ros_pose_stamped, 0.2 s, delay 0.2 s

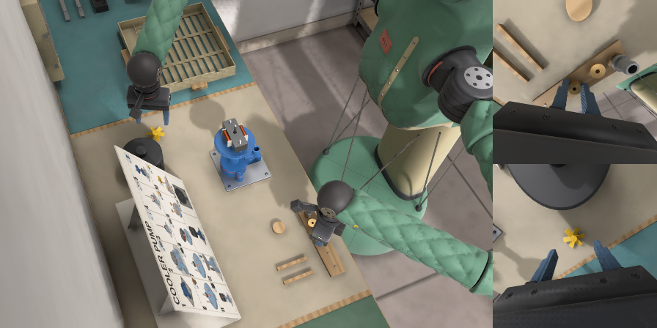R 871 -55 74, 0 0 -100, 92 -38 0, 68. L 546 418 26, 0 1 -100, -74 -68 0, 23. Base. Camera 987 878 1306, -22 -49 -85, -94 34 5
right_pose: {position: {x: 0.8711, y: -0.0554, z: 0.0743}, orientation: {x: 0.832, y: 0.555, z: 0.000, w: 0.003}}
right_gripper: {position: 0.0680}
left_pose: {position: {x: 0.5455, y: 0.4181, z: 0.0264}, orientation: {x: -0.916, y: 0.402, z: 0.003, w: 0.002}}
left_gripper: {position: 0.0235}
base: {forward: 0.0000, left: 0.0000, turn_left: 0.000}

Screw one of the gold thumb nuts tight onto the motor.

right_pose: {position: {x: 0.8711, y: -0.0555, z: 0.0743}, orientation: {x: 0.832, y: 0.555, z: 0.000, w: 0.002}}
left_pose: {position: {x: 0.5494, y: 0.4074, z: 0.0840}, orientation: {x: -0.939, y: 0.344, z: 0.000, w: 0.001}}
left_gripper: {position: 0.0128}
